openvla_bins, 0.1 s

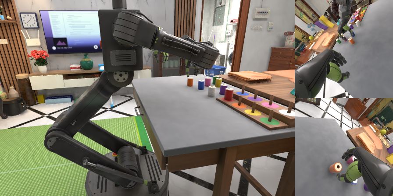R 283 -152 1070, 2 94 33, 81 -21 55, 53, tips 15 13 124, 24 81 125, 6 81 125, -10 40 66, -21 39 60. L 98 -271 1230, 10 95 29, -86 -6 51, 30, tips 15 -25 124, 21 -69 126, 4 -69 125, -12 -69 122, -28 -72 109. Base. Camera 1041, -2 -94 -33

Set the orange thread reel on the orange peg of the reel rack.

129 134 130 128 128 128 140 128 128 128 128 128 128 128 128 128 128 128 128 128 128 128 128 128 128 128 128 128 78 128 128 128 128 128 128 128 128 128 128 128 128 128 128 128 128 128 128
